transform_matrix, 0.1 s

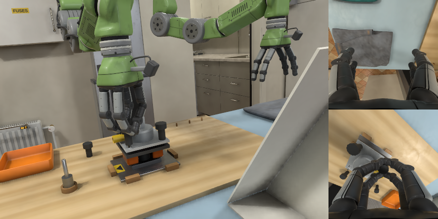R 609 -175 121, 0 0 -100, 58 -81 0, 0, tips 19 -3 145, 18 5 146, -18 4 145, -18 -4 146. L 478 386 153, 0 0 -100, 0 -100 0, 126, tips 18 74 147, 18 -74 147, -18 -74 147, -18 74 147. Base. Camera 1091 -290 280, -89 38 -25, 41 91 -9
right matrix: 0.813 0.582 0.002 0.609 0.582 -0.813 0.000 -0.175 0.002 0.001 -1.000 0.121; gripper: 0.000; thumb: 0.019 -0.003 0.145; index: 0.018 0.005 0.146; middle: -0.018 0.004 0.145; ring: -0.018 -0.004 0.146
left matrix: 1.000 0.000 -0.002 0.478 0.000 -1.000 0.000 0.386 -0.002 0.000 -1.000 0.153; gripper: 0.126; thumb: 0.018 0.074 0.147; index: 0.018 -0.074 0.147; middle: -0.018 -0.074 0.147; ring: -0.018 0.074 0.147
base: 0.000 0.000 0.000

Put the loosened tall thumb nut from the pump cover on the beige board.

right matrix: 0.813 0.582 0.003 0.610 0.582 -0.813 0.001 -0.175 0.003 0.001 -1.000 0.126; thumb: 0.019 0.026 0.124; index: 0.018 -0.037 0.111; middle: -0.018 -0.036 0.112; ring: -0.018 0.038 0.111
